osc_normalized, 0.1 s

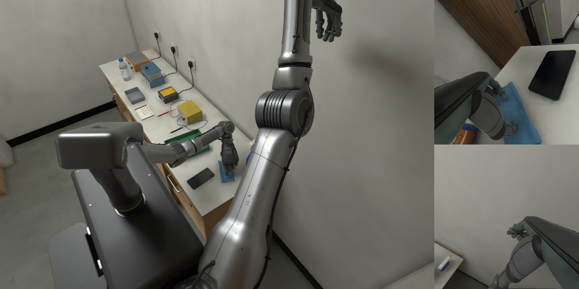R 700 122 1679, 0 0 -100, 100 0 0, 114, tips 18 -13 147, 25 124 148, 5 125 149, -15 125 145, -33 123 122. L 568 363 872, -1 -1 -100, 44 90 -1, 36, tips 18 -19 148, 18 -93 149, 7 -51 88, -12 -48 78, -25 -47 71. Camera 76 -340 2038, 35 57 -74, 83 -56 -3

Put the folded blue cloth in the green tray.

[0.000, 0.000, 0.000, 0.000, 0.000, 0.000, -1.00, 0.000, 0.000, 0.000, 0.000, 0.000, 0.000, 0.000, 0.000, 0.000, 0.000, 0.000, 0.000, 0.000, 0.000, 0.000, 0.000, 0.003, -0.010, 0.000, 0.000, 0.000, 0.37, 0.000, 0.000, 0.000, 0.000, 0.000, 0.000, 0.000, 0.000, 0.000, 0.000, 0.000, 0.000, 0.000, 0.000, 0.000]
